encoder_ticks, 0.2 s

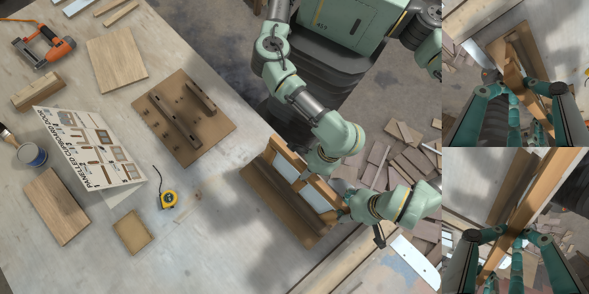R joints 96 -16 -90 57 -124 109 53, 513 176 319, 7 0 -100, -96 26 -7, 10, tips 0 -23 146, 5 7 146, -4 7 147. L joints 96 49 -92 81 -112 108 -17, 551 313 315, -4 -17 -98, 97 -25 1, 11, tips 0 23 146, 6 -7 143, -6 -7 142. Torso joints 488. Base. Camera 832 103 1157, -25 -23 -94, -57 82 -4
3137,1864,1023,2698,637,3293,2655,10,0,-23,146,5,7,146,-4,7,147,3137,2605,997,2970,775,3275,1855,11,0,23,146,6,-7,143,-6,-7,142,488,0,0,2048

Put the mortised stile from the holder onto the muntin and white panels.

3136,1868,1023,2709,632,3290,2663,24,0,4,132,-23,-13,119,26,-14,118,3135,2606,997,2972,774,3273,1858,8,0,-6,129,0,14,133,-1,14,133,488,0,0,2048
